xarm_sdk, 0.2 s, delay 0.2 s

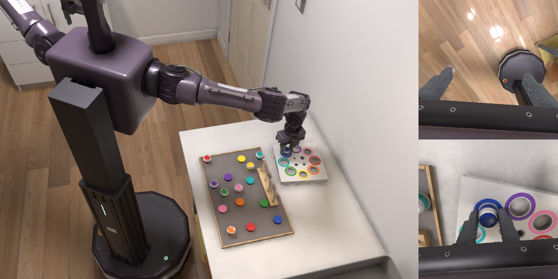R 357 -593 46, 0 0 -100, 69 -72 0, 31. L 436 421 342, 0 0 -100, 0 -100 0, 110. Base. Camera -688 -643 1302, 59 23 -77, 38 -92 2
right.set_servo_cartesian([357.0, -593.4, 46.0, -179.9, 0.3, 43.7])
right.set_gripper_position(238)
left.set_servo_cartesian([436.4, 421.4, 342.4, 180.0, 0.1, 0.0])
left.set_gripper_position(850)
base.move(0.0, 0.0, 0.0)

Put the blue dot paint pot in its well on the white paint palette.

right.set_servo_cartesian([356.8, -593.3, 40.7, -180.0, -0.2, 43.7])
right.set_gripper_position(353)
left.set_servo_cartesian([436.3, 421.3, 342.4, 179.9, 0.0, 0.0])
base.move(-0.1, 0.1, 0.0)
